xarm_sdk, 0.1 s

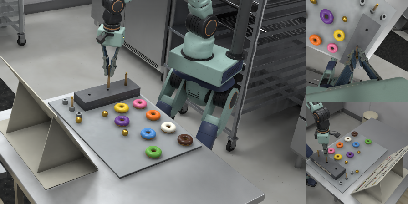R 468 -148 137, 0 0 -100, 42 -91 0, 8. Base. Camera 1871 941 1098, -72 -45 -52, -57 81 9
arm.set_servo_cartesian([468.4, -147.6, 136.8, -180.0, 0.0, 24.9])
arm.set_gripper_position(52)
base.move(0.0, 0.0, 0.0)

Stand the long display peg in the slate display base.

arm.set_servo_cartesian([469.0, -149.0, 134.1, -180.0, 0.0, 24.9])
arm.set_gripper_position(0)
base.move(-0.1, 0.0, 0.0)
